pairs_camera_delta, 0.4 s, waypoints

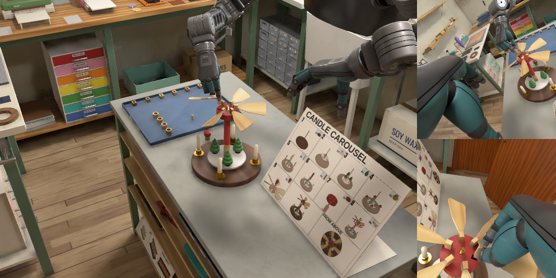R 32 -140 1350, 24 79 56, -6 59 -80, 0, tips 15 36 125, 16 54 126, 7 44 66, -11 41 59. L 253 -87 969, -13 74 66, 77 49 -40, 96, tips 15 12 123, 21 -106 124, 4 -106 125, -13 -107 122. Base. Camera 956, -1 -81 -58

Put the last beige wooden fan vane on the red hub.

R: position x=+0 y=+7 z=+4 rotation rx=-3.1 ry=+1.3 rz=+1.7 thumb thumb_x=+1 thumb_y=+7 thumb_z=-2 index index_x=+1 index_y=-8 index_z=-2 middle middle_x=+0 middle_y=+0 middle_z=+1 ring ring_x=+0 ring_y=+0 ring_z=+0 | L: position x=+0 y=+0 z=+0 | base forward=-1 left=+0 turn_left=+0.0
